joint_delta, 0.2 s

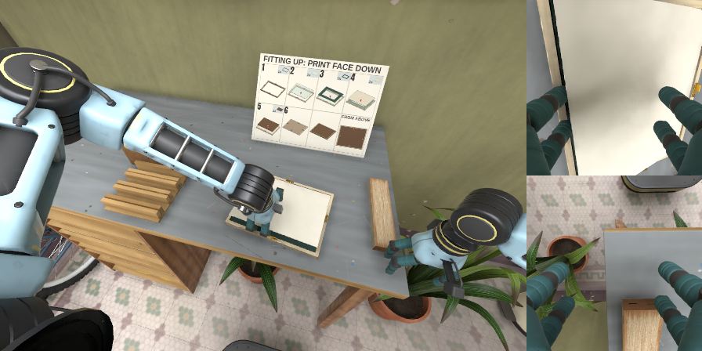R joints 57 70 -72 123 74 -85 -38, 386 -262 915, 0 0 -100, 0 100 0, 80, tips 19 -48 131, 19 48 131, -19 48 131, -19 -48 131. L joints 107 30 -128 120 -118 56 92, 446 88 914, 37 -5 -93, 92 -14 37, 79, tips 19 48 131, 19 -48 131, -19 -48 131, -19 48 131. Torso joints 737. Base. Head 14 49. Camera 130 18 1435, 64 16 -75, 25 -97 0

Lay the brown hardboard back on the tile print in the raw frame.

R500500500500500500500499t500500500i500500500m500500500r500500500 L508511502529495513514501t500500500i500499500m500500500r500500500 B500500500
